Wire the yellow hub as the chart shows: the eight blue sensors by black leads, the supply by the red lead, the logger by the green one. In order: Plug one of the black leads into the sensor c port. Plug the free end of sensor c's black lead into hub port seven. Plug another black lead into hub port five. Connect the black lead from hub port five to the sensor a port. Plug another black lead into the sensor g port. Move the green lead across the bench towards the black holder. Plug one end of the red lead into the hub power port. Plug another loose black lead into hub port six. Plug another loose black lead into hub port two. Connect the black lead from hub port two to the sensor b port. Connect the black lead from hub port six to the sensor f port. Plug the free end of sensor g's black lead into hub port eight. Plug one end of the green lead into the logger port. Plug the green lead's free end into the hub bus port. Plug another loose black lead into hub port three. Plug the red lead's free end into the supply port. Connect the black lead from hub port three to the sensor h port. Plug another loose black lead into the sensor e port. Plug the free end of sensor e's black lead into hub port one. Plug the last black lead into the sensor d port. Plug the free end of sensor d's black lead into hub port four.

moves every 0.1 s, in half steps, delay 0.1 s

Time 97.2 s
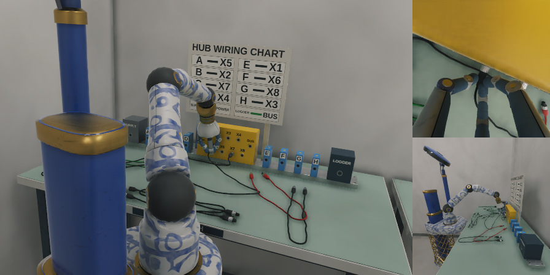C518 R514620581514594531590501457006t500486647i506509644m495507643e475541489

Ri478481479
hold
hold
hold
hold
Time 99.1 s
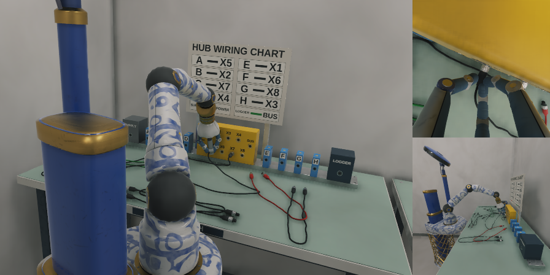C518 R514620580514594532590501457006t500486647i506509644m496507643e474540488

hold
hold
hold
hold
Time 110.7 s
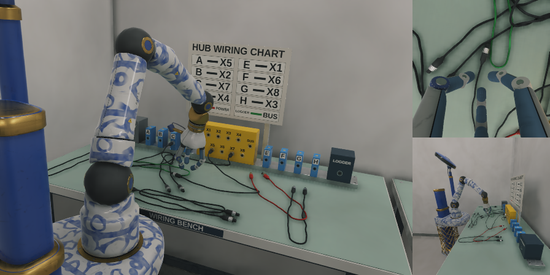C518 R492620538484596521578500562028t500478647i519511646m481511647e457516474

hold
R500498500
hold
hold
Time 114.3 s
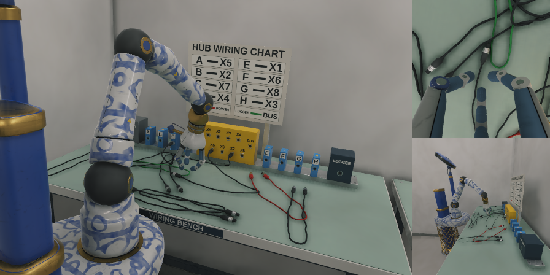C518 R492620538484597521579500562028t500478647i519511646m481511647e456516475

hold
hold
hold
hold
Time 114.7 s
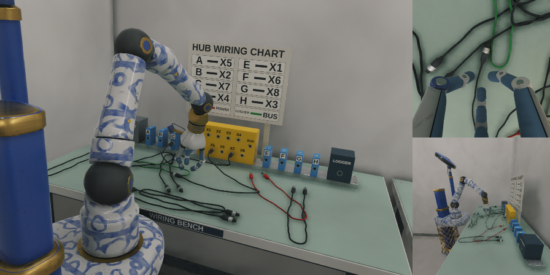C518 R492620538484597521579500562028t500478647i519511646m481511647e456516475

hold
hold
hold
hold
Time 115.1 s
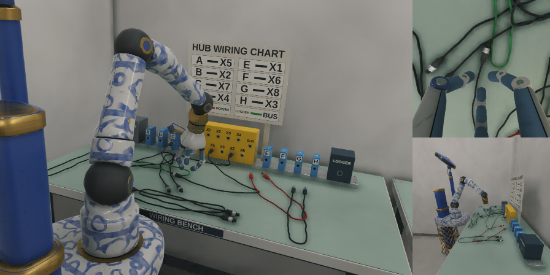C518 R492620538484597521579500562028t500478647i519511646m481511647e456516475

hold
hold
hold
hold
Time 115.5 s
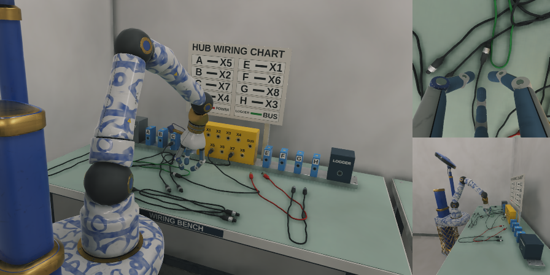C518 R492620538484597521579500562028t500478647i519511646m481511647e456516475

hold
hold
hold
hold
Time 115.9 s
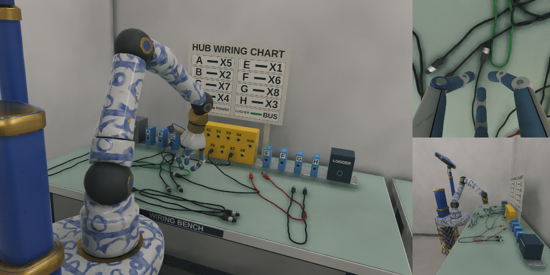C518 R492620538484597521579500562028t500478647i519511646m481511647e456516475

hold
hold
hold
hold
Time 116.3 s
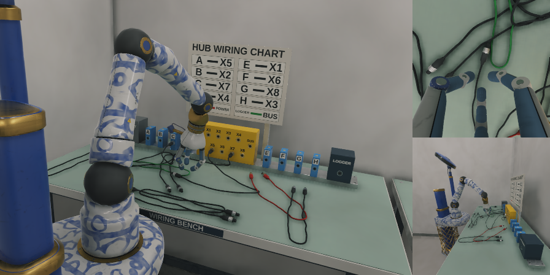C518 R492620538484597521579500562028t500478647i519511646m481511647e456516475

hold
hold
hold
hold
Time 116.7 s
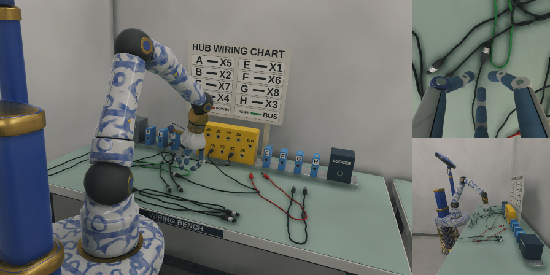C518 R492620538484597521579500562028t500478647i519511646m481511647e456516475

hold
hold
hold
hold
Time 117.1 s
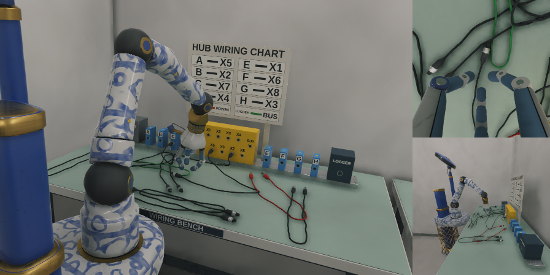C518 R492620538484597521579500562028t500478647i519511646m481511647e456516475

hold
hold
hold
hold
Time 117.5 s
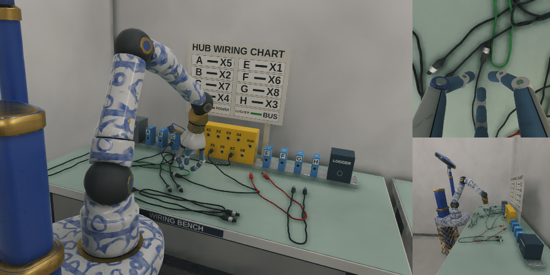C518 R492620538484597521579500562028t500478647i519511646m481511647e456516475

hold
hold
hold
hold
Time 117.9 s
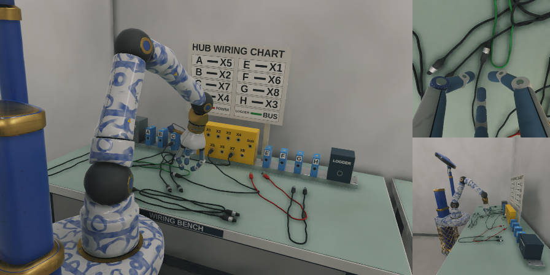C518 R492620538484597521579500562028t500478647i519511646m481511647e456516475

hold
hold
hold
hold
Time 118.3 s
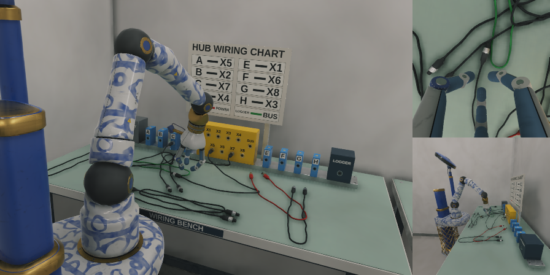C518 R492620538484597521579500562028t500478647i519511646m481511647e456516475

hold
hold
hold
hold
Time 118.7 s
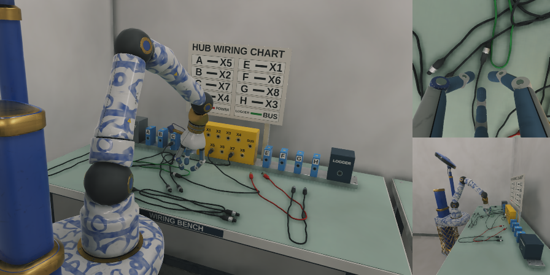C518 R492620538484597521579500562028t500478647i519511646m481511647e456516475

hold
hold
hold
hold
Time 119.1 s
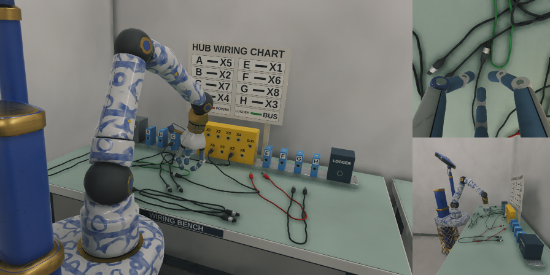C518 R492620538484597521579500562028t500478647i519511646m481511647e456516475

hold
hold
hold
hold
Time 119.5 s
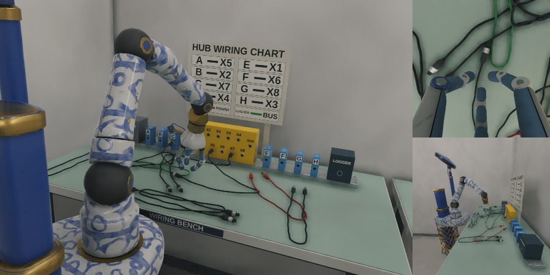C518 R492620538484597521579500562028t500478647i519511646m481511647e456516475

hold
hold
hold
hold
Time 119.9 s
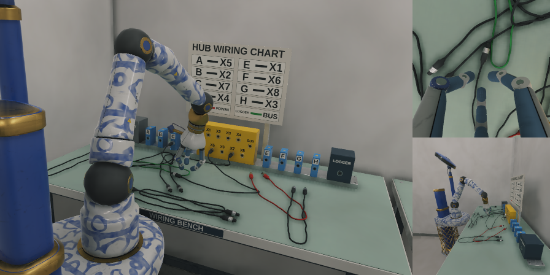C518 R492620538484597521579500562028t500478647i519511646m481511647e456516475

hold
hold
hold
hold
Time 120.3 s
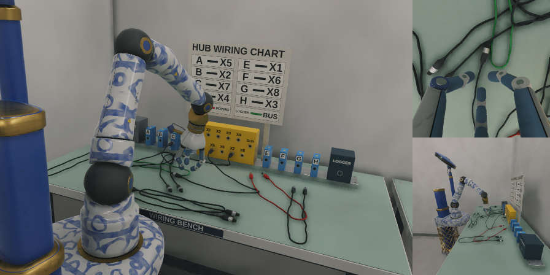C518 R492620538484597521579500562028t500478647i519511646m481511647e456516475

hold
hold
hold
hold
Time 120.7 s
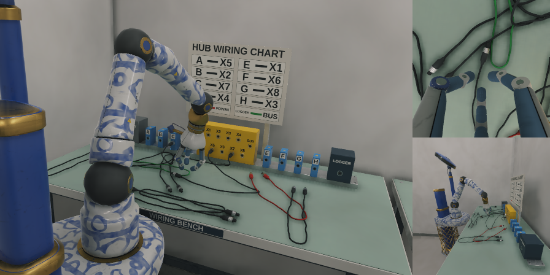C518 R492620538484597521579500562028t500478647i519511646m481511647e456516475

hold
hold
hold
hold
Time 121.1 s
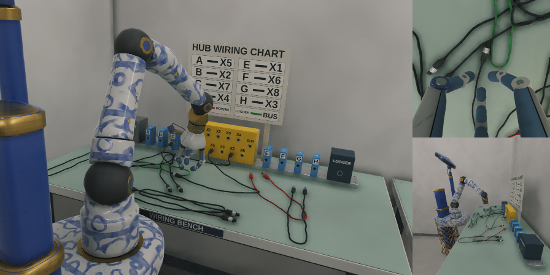C518 R492620538484597521579500562028t500478647i519511646m481511647e456516475

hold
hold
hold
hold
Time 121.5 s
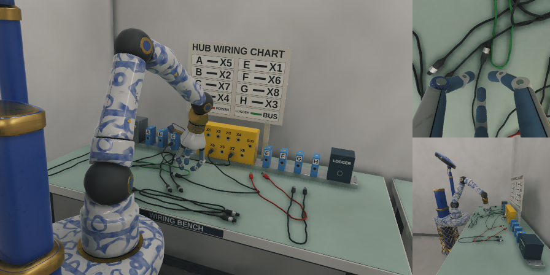C518 R492620538484597521579500562028t500478647i519511646m481511647e456516475

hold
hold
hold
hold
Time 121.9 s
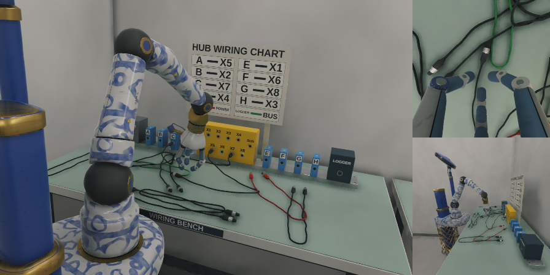C518 R492620538484597521579500562028t500478647i519511646m481511647e456516475

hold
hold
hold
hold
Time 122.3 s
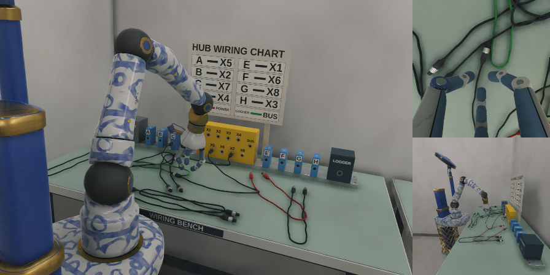C518 R492620538484597521579500562028t500478647i519511646m481511647e456516475

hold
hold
R494508509500492500500
R485516519500484500500
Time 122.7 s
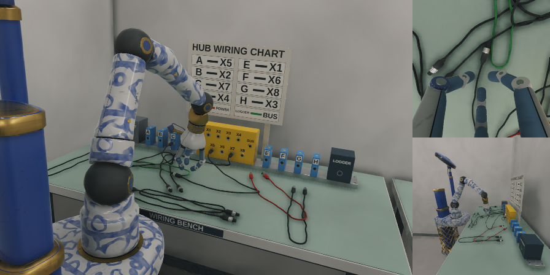C518 R492620538484596521578500562028t500478647i519511646m481511647e456516475

R479530528498474500500
R477540529500470500500
R480540524500478500500
R486534515500488500500
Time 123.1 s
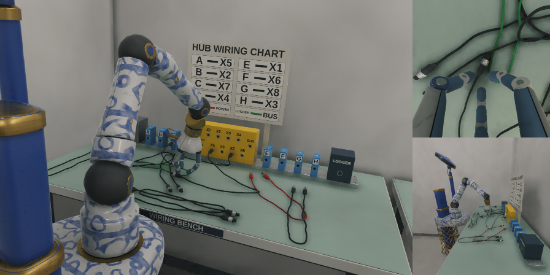C518 R488627544481597517566500575028t500478647i519511646m481511647e457520481

R493524507
R496516503
hold
hold
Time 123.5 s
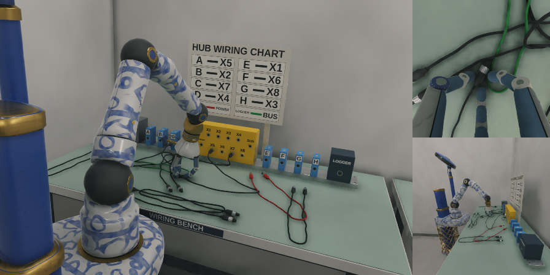C518 R486631545480597516563500577027t500478647i519511646m482511646e458523485

R500502500
Rm499499501
Rm498499501
hold
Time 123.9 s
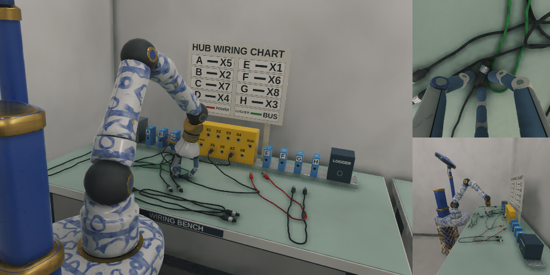C518 R486631545480597516563500577027t500478647i519511646m482511646e458523485

hold
Rm497500501
hold
hold
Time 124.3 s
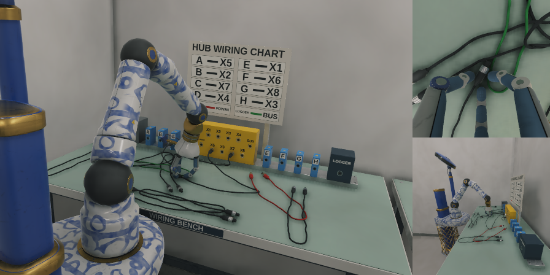C518 R486631546480597516563500577027t500478647i519511646m482511646e458523485

hold
Rm496500501
hold
hold
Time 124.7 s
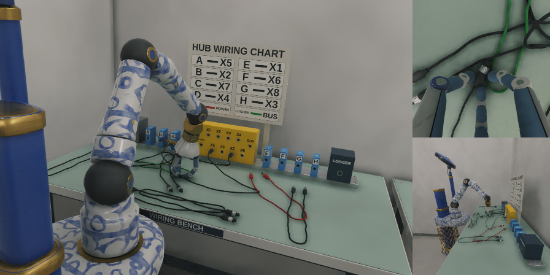C518 R486631546480597516563500577027t500478647i519511646m482511646e458523485

Rm496500502
hold
hold
Rm495500502
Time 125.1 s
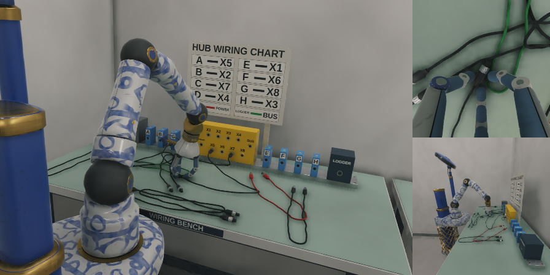C518 R486631546480597516563500577027t500478647i519511646m482511646e458523485

hold
hold
hold
hold
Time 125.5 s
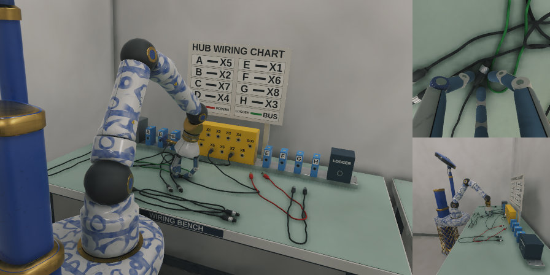C518 R486631546480597516563500577027t500478647i519511646m482511646e458523485

hold
Rm494501502
hold
hold
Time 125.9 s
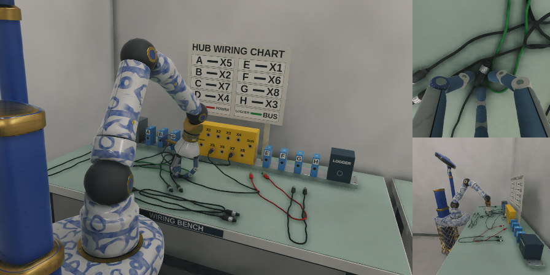C518 R486631546480597516563500577027t500478647i519511646m482511646e458523485

hold
hold
hold
hold
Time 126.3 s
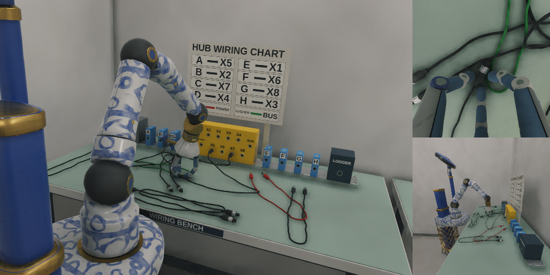C518 R486631546480597516563500577027t500478647i519511646m482511646e458523485

Rm493501502
hold
hold
hold
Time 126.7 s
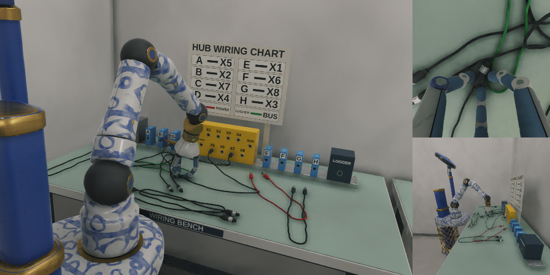C518 R486631546480597516563500577028t500478647i519511646m481511646e458523485

hold
hold
hold
Rm493501502
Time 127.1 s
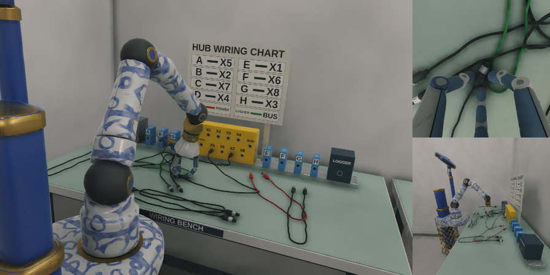C518 R486631546480597516563500577028t500478647i519511646m481511646e458523485

hold
hold
hold
hold
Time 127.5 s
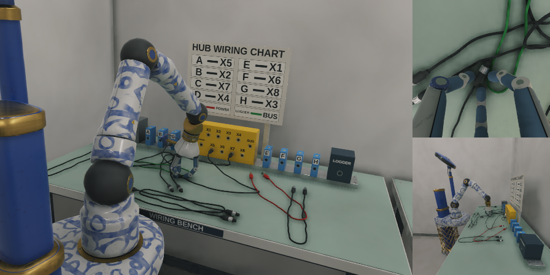C518 R486631546480597516563500577028t500478647i519511646m481511646e458523485

hold
hold
Rm492501502
hold
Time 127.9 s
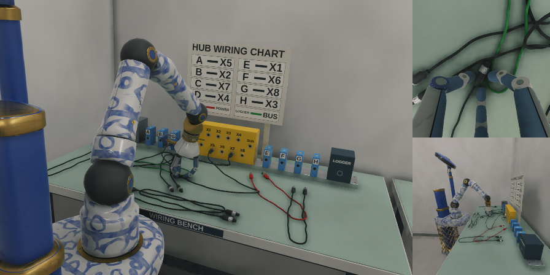C518 R486631546480597516563500577028t500478647i519511646m481511646e458523485

hold
hold
hold
hold
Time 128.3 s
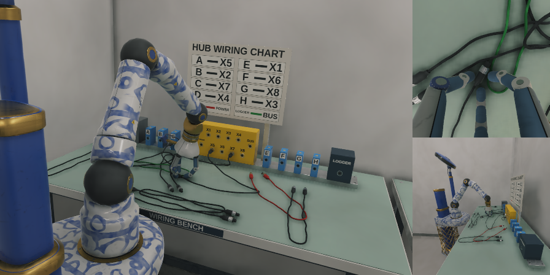C518 R486631546480597516563500577028t500478647i519511646m481511646e458523485

hold
Rm493501503
hold
hold
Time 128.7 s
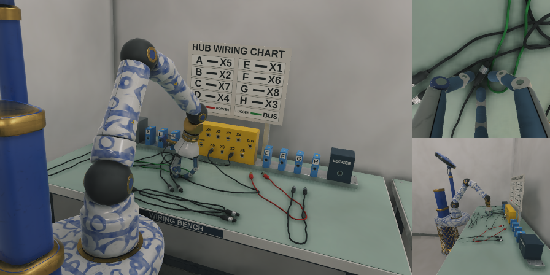C518 R486631546480597516563500577028t500478647i519511646m481511647e458523485

hold
Rm493502502
hold
hold
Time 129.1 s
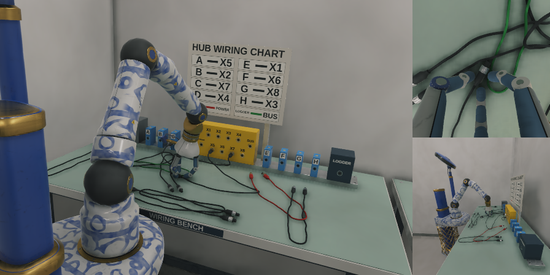C518 R486631546480597516563500577028t500478647i519511646m481511647e458523485

hold
hold
hold
hold
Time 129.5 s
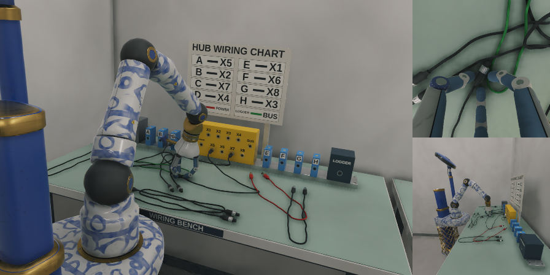C518 R486631546480597516563500577028t500478647i519511646m481511647e458523485

hold
hold
hold
hold
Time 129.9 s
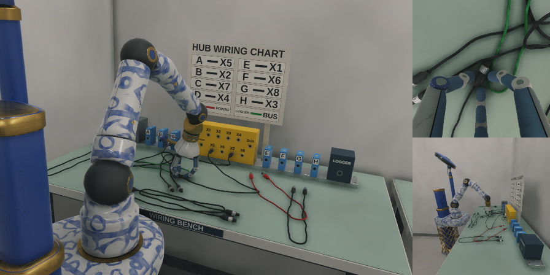C518 R486631546480597516563500577028t500478647i519511646m481511647e458523485

hold
Rm493503503
hold
hold
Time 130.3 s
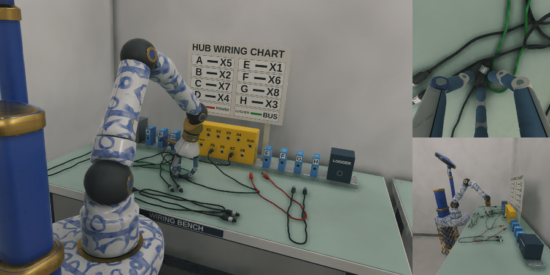C518 R486631546480597516563500577028t500478647i519511646m481511647e458523485

hold
hold
hold
hold
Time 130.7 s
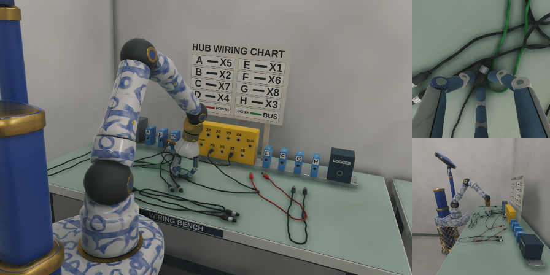C518 R486631546480597516563500577028t500478647i519511646m481511647e458523485

hold
hold
Rm493503502
hold
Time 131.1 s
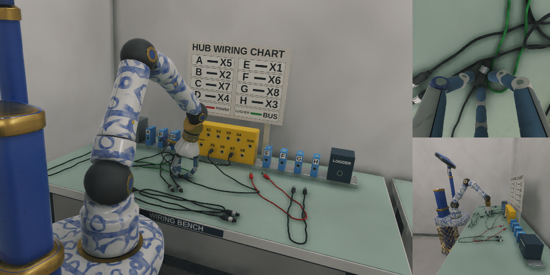C518 R486631546480597516563500577028t500478647i519511646m481511647e458523485

hold
hold
hold
Rm494503502
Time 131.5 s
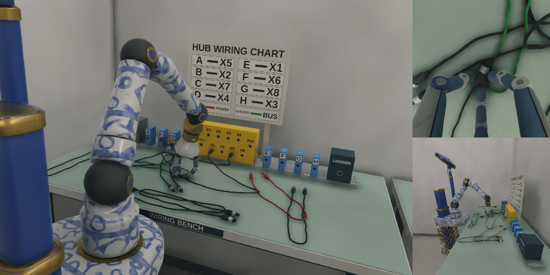C518 R486631546480597516563500577028t500478647i519511646m481511647e458523485

hold
hold
hold
hold
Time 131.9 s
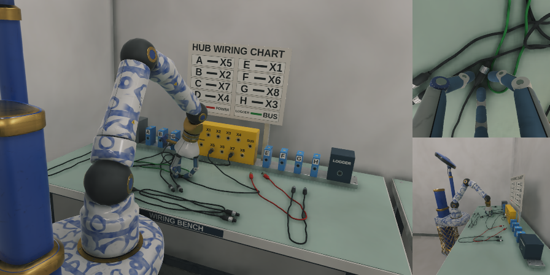C518 R486631546480597516563500577028t500478647i519511646m481511646e458523485

hold
hold
hold
hold
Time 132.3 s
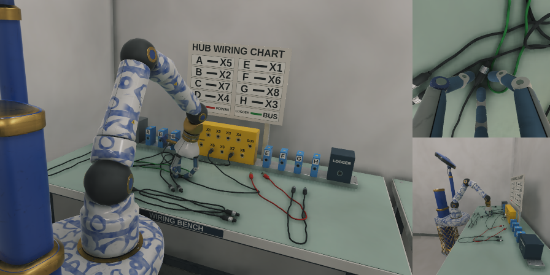C518 R486631546480597516563500577028t500478647i519511646m481511646e458523485

hold
Rm494502503
hold
hold
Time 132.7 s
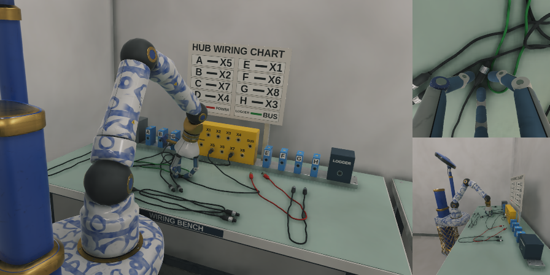C518 R486631546480597516563500577028t500478647i519511646m481511647e458523485

hold
hold
Rm493503502
hold
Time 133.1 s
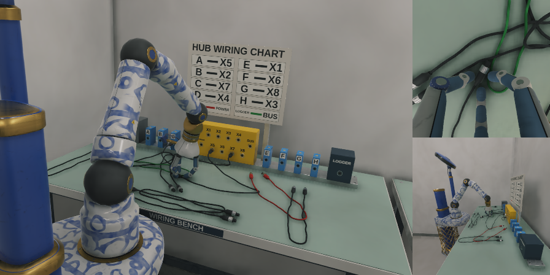C518 R486631546480597516563500577028t500478647i519511646m481511647e458523485

Rt500502500i499499500m498501502
R502506500496500503500t500505500i496497500m503498500
R502510500492500503500t500505500m504498500
R500512500491500506500t500505500i496498500m504497500
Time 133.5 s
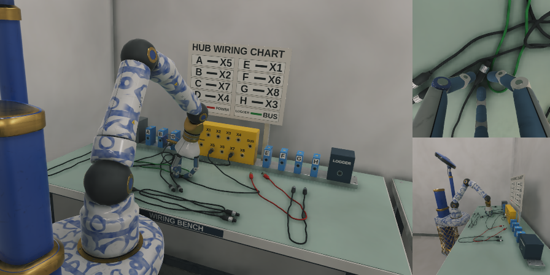C518 R487631545480597514563502577022t500481647i517510647m483510646e458523485

R500512500491500506500t500505500i496498500m502498501
R500512500491500506500t500501500i500501500m499500502
R498512500492500503500t500507497i492495497m503497499
R498512500t500513493i484491491m511493494
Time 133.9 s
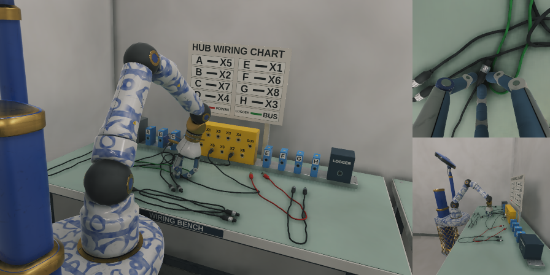C518 R487632545477597509563508577016t500483648i515509647m489507645e459525488

Rt500519490i478487486m516489489
Rt500518491i479488487
Ri481488489m512489491
Rm509490493
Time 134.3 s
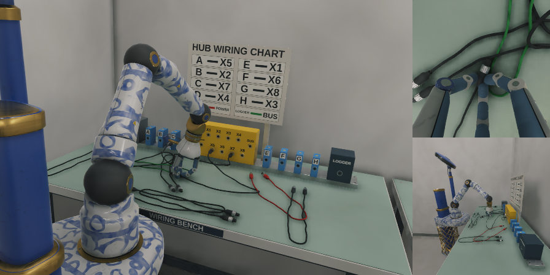C518 R486633546476597508563509577008t500485646i511508645m496507642e459526489

hold
R502504498
R502500498
R504498497
